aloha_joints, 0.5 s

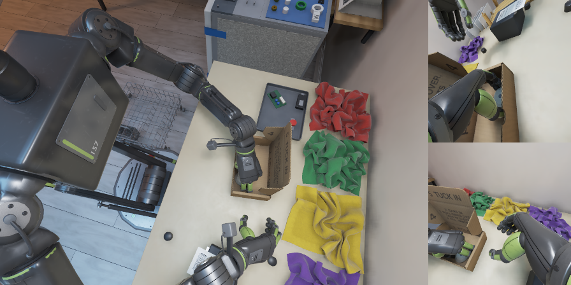R joints 40 46 -42 105 60 -54 53, 528 -132 953, -2 61 -79, 100 3 -1, 51, tips 16 14 125, 21 79 125, 4 80 125, -12 80 122, -27 82 110. L joints 35 19 -44 91 51 -69 -23, 478 14 820, 0 -1 -100, -42 91 -1, 47, tips 15 -16 124, 24 -78 125, 6 -79 125, -10 -42 56, -22 -42 51. Torso joints 443. Base. Camera 423 -176 1615, -8 36 -93, 98 18 -1
[0.615, 0.325, -0.776, 1.586, 0.895, -1.203, -0.393, 0.49, 0.015, -0.016, 0.124, 0.024, -0.078, 0.125, 0.006, -0.079, 0.125, -0.010, -0.042, 0.056, -0.022, -0.042, 0.051, 0.700, 0.807, -0.725, 1.840, 1.052, -0.943, 0.920, 0.53, 0.016, 0.014, 0.125, 0.021, 0.079, 0.125, 0.004, 0.080, 0.125, -0.012, 0.080, 0.122, -0.027, 0.082, 0.110, 0.443, 0.000, 0.000, 0.000]

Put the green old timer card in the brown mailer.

[0.615, 0.325, -0.776, 1.586, 0.895, -1.203, -0.393, 0.58, 0.015, -0.012, 0.124, 0.024, -0.082, 0.125, 0.006, -0.083, 0.125, -0.010, -0.041, 0.059, -0.022, -0.041, 0.054, 0.700, 0.807, -0.725, 1.840, 1.052, -0.943, 0.920, 0.53, 0.016, 0.014, 0.125, 0.021, 0.080, 0.125, 0.004, 0.079, 0.125, -0.012, 0.081, 0.122, -0.027, 0.082, 0.110, 0.443, 0.000, 0.000, 0.000]
